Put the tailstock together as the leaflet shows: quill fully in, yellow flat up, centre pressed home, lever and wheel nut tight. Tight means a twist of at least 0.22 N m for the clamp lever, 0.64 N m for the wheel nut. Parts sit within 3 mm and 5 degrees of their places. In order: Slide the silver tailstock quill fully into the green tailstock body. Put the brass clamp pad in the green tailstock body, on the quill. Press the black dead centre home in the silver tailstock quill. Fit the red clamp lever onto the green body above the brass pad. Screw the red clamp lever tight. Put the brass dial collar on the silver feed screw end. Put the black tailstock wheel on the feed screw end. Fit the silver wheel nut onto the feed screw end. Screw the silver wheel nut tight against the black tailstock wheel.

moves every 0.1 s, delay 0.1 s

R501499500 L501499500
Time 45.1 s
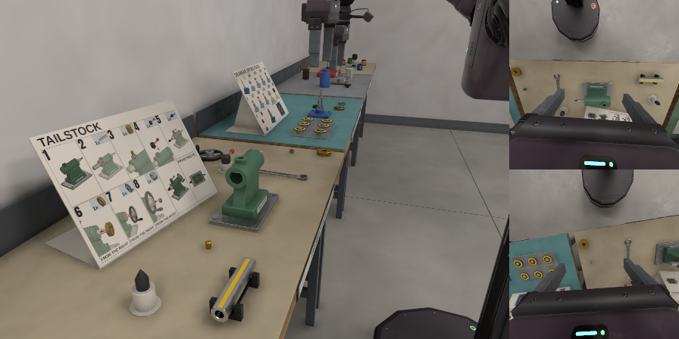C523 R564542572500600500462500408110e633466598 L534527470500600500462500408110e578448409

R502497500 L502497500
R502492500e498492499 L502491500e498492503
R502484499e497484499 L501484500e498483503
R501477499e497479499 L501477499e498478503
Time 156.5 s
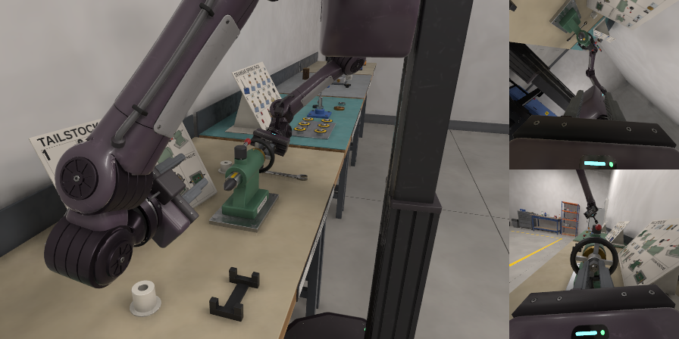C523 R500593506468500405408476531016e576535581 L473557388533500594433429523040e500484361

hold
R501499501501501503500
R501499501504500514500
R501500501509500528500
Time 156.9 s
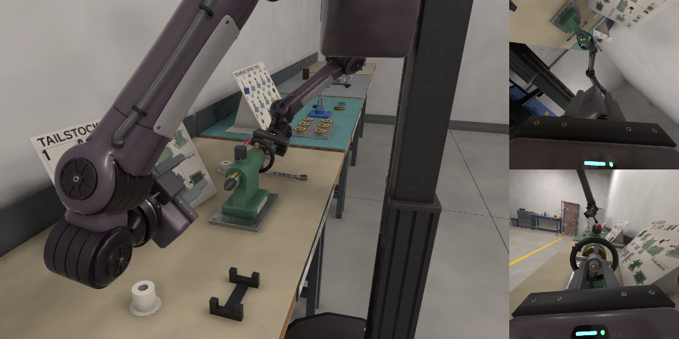C523 R500593506468500405409474531028e576535581 L473557388533500594433429523040e500483361

R501500502514500540500
R502499501516500547500e494490512
R501499501517500550500
R501499501517500551500
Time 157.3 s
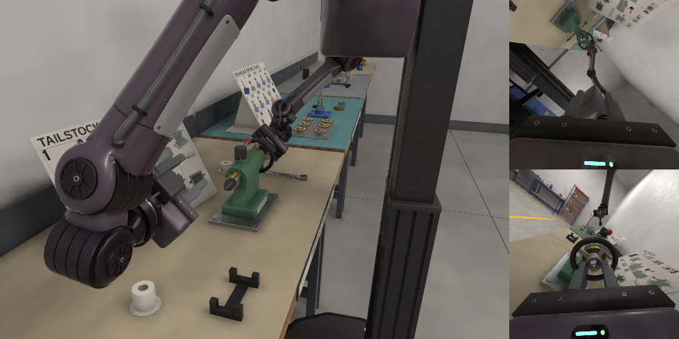C523 R500593506468500405438425521028e574532584 L473557388533500594433429523040e500483361

R501500501517500551500
R502500500517500551500
R501499501517500550500
R501499501517500550500
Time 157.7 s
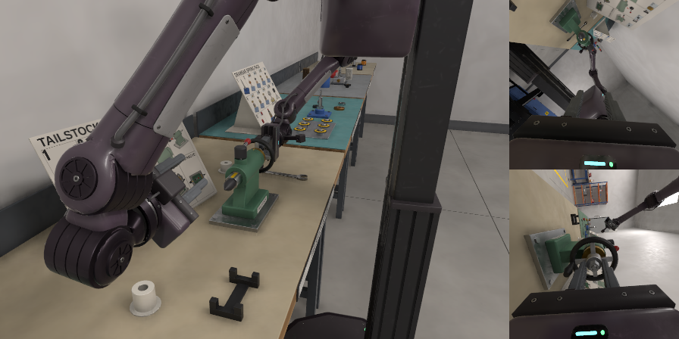C523 R500593506468500405510401497028e571529588 L473557388533500594433429523040e500483361

R502500501517500551500
R502500501518500551500
R501500501518500551500
R501500501517500550500
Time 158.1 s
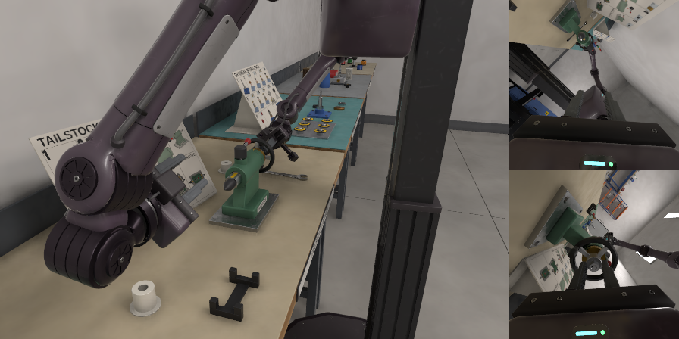C523 R500593506468500405576440474028e569526591 L473557388533500594433429523040e500483361

R501500501517500550500e489494505
R501499500517500551500
R501499500517500551500
R502500500517500550500
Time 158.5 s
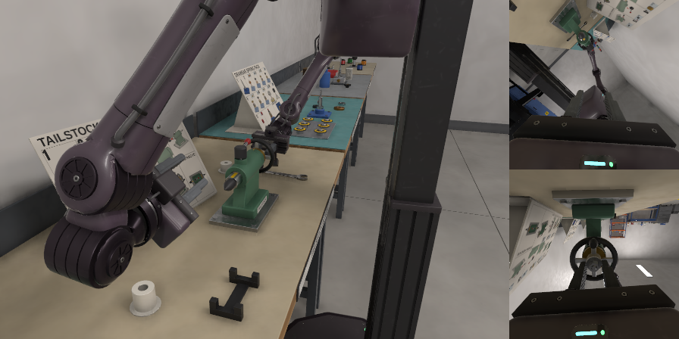C523 R500593506468500405594507468028e564523593 L473557388533500594433429523040e500483361

R501500501517500550500
R501499501517500551500
R501499501517500551500
R501500500517500551500
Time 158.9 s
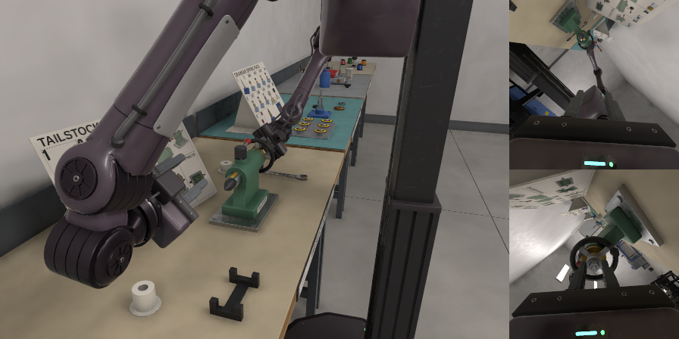C523 R500593506468500405552584483028e561522594 L473557388533500594433429523040e500483361

R501500500517500551500
R501500500517500550500
R501500501517500550500e486498500
R501499501517500551500
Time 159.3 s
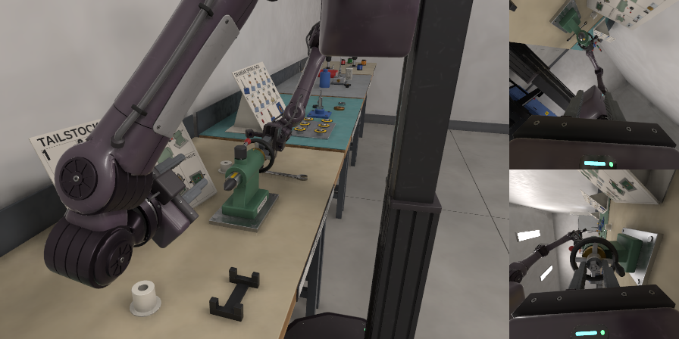C523 R500593506468501405477597509028e557520595 L473557388533500594433429523040e500483361

R501499501517500551500
R501500500517500551500
R501499500517499551500
R502499501516499549500
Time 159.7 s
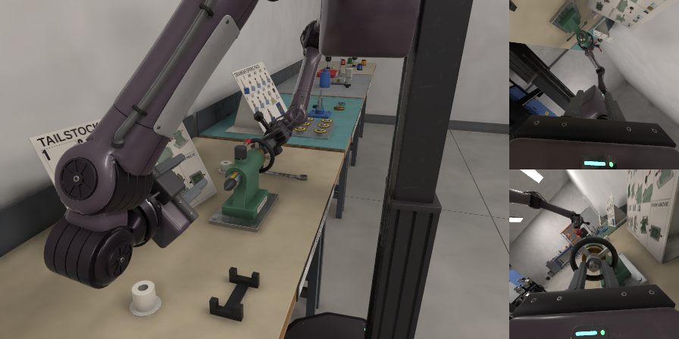C523 R500593506467501406417548529028e551520594 L473557388533500594433429523040e500483360

R501500501514500543500
R501500501511500534500
R501499501506500519500
R502500501502500506500
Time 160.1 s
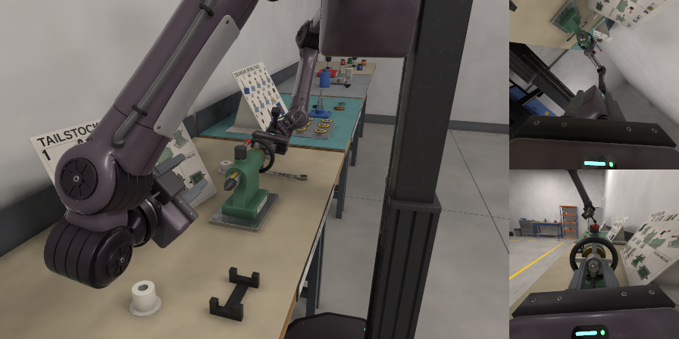C523 R500593506468500405407481532028e547519593 L473557388533500594433429523040e500483360

R502500500
R501499500500500500472
hold
hold
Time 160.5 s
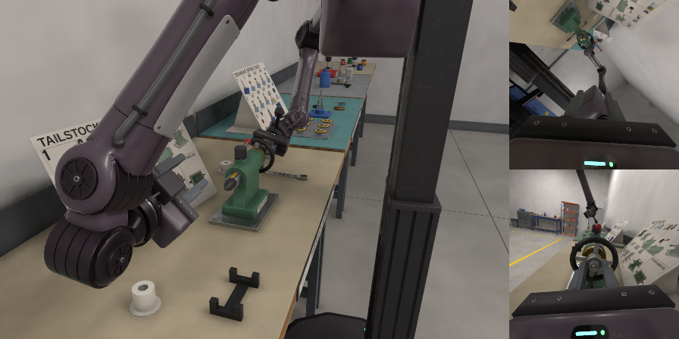C523 R500593506468500405408476531028e547519593 L473557388533500594433429523040e500483360

hold
hold
hold
R501500501499500498500
R501500501495500486500
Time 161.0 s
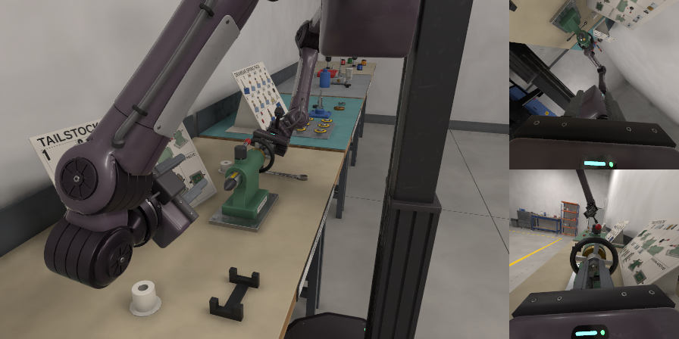C523 R500593506468500405408476531016e547519593 L473557388533500594433429523040e500483360

R501500501490500472500
R501500501486500461500
R501500501484500453500
R501500501483500450500
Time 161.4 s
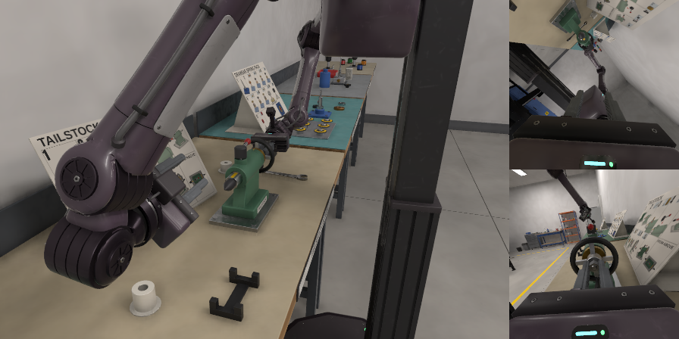C523 R500593506468500405407516532016e549520594 L473557388533500594433429523040e500483360

R501500501483500450500e508502500
R501500501483500449500
R501500501483500449500
R501500501483500449500
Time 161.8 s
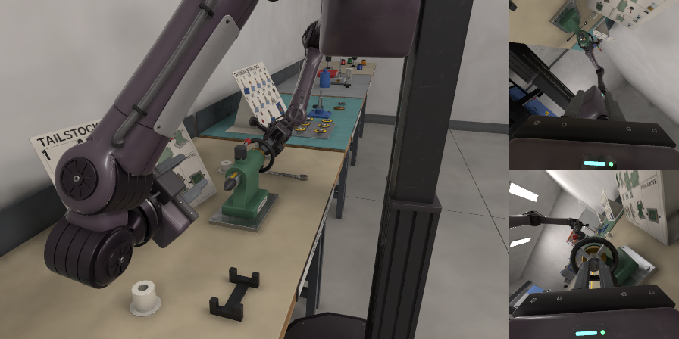C523 R500593506468500405447583518016e554520594 L473557388533500594433429523040e500483361

R501500501483500449500
R501500501483500450500
R501500501483500450500
R501500501483500450500
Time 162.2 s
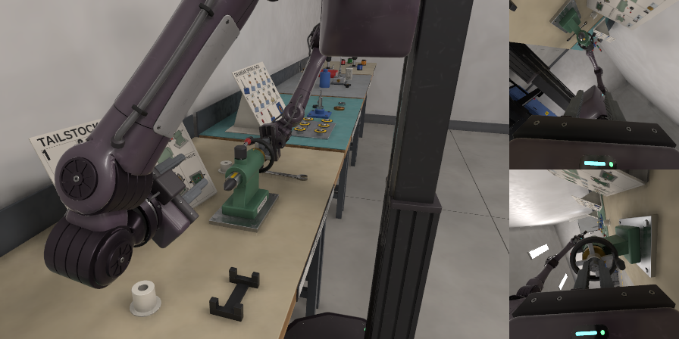C523 R500593506468500405522597492016e559522594 L473557388533500594433429523040e500483361

R501500501483500449500
R501500501483500449500
R501499501483500450500e506503498
R501499501483500449500
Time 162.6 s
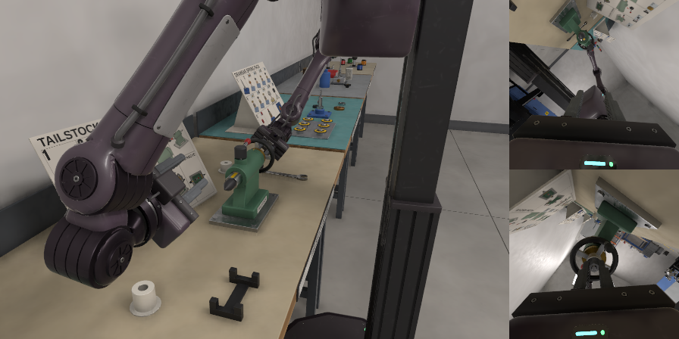C523 R500593506468500405582550472016e563523593 L473557388533500594433429523040e500483361

R501499501483500449500
R501500501483500450500
R501500501483500450500
R501500501483500449500
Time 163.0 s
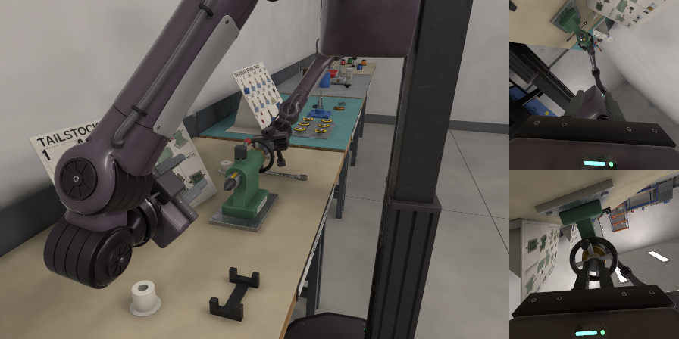C523 R500593506468500405593480468016e567525592 L473557388533500594433429523040e500483361

R501500501483500450500
R501500501483500450500
R501500501483500449500e505505495
R501500501483500449500
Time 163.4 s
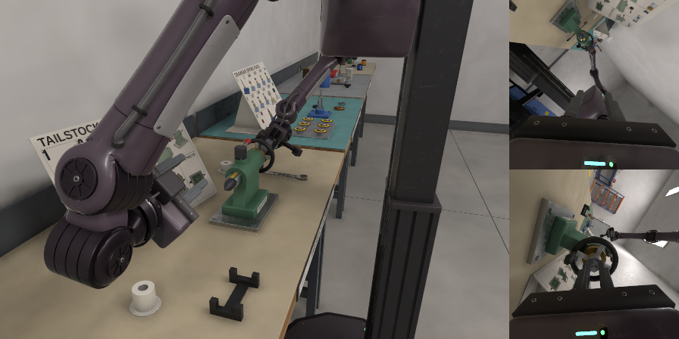C523 R500593506468500405541410486016e570528589 L473557388533500594433429523040e500483361

R501500501483500449500
R501500501483500449500
R501500501483500450500
R501500501483500450500
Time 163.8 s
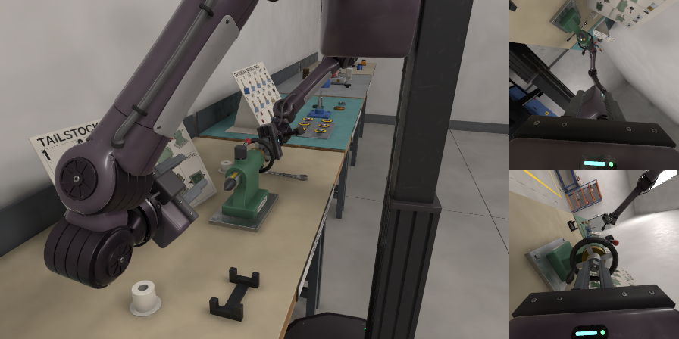C523 R500593506468500405465407512016e573531586 L473557388533500594433429523040e500483361

R501500501483500451500
R501500501485501457500e504506492
R501499501489500466500
R502499501493500479500
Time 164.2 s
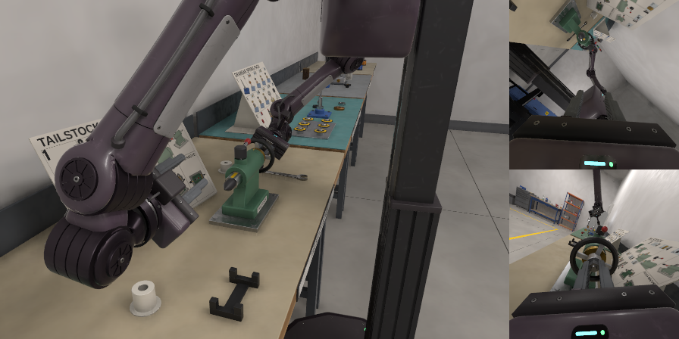C523 R500593506468500405415457529017e575534582 L473557387533500594433429523040e500483361

hold
hold
R501500501499500498514
R501500501499500498513
hold
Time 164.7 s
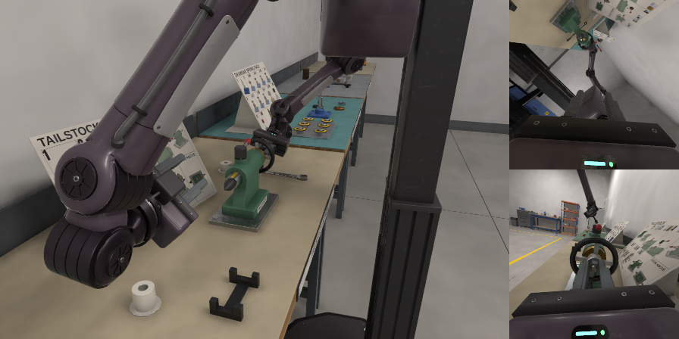C523 R500593506468500405408474531018e576535581 L473557388533500594433429523040e500483361

hold
hold
hold
R502499501
R503499503
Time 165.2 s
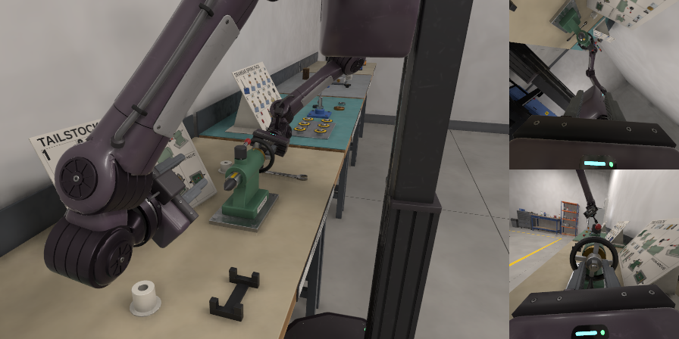C523 R500593506468500405408476531030e576535581 L473557388533500594433429523040e500483361

R503499507
R506498514
R510497520
R514491526
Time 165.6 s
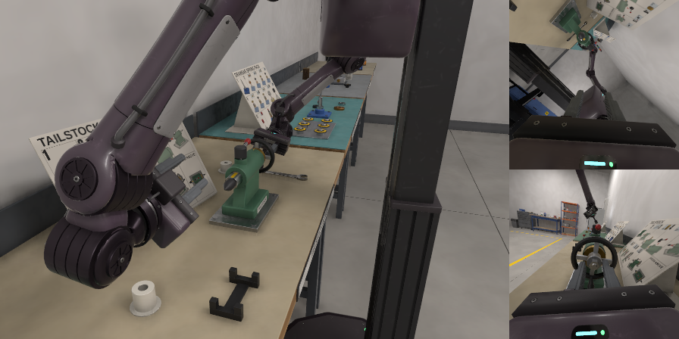C523 R501593509468500405408476531030e576533582 L473557387533500594433429523040e500483361

R518485529
R521482527
R520482523
R515485516
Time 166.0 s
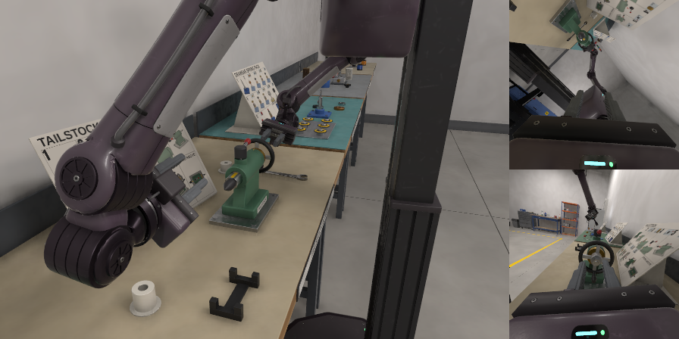C523 R507588519468501405408476531030e583526588 L473557388533500594433429523040e500483361

R509491510
R504496505
hold
R501499500
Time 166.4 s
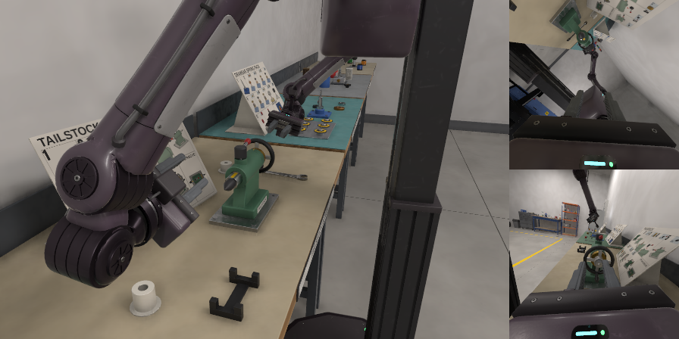C523 R512583525468500405408476531030e586521591 L473557388533500594433429523040e500484361

hold
hold
hold
hold
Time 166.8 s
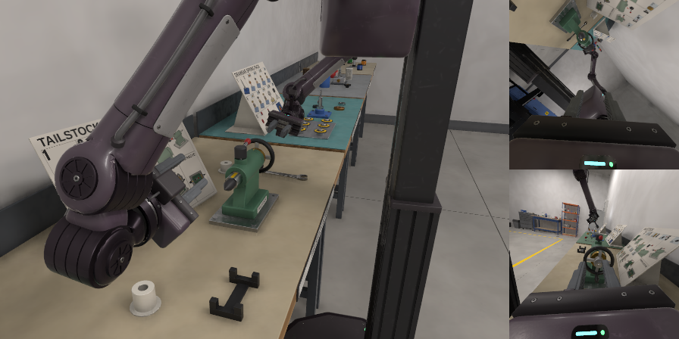C523 R512583525468500405408476531030e586521591 L473557388533500594433429523040e500484361

hold
hold
hold
hold
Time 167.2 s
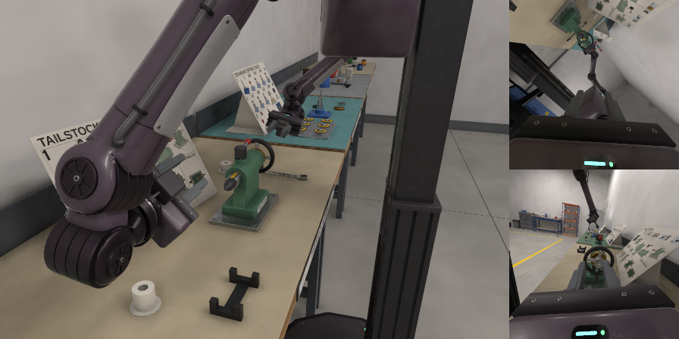C523 R512583525468500405408476531030e586521591 L473557388533500594433429523040e500484361

done
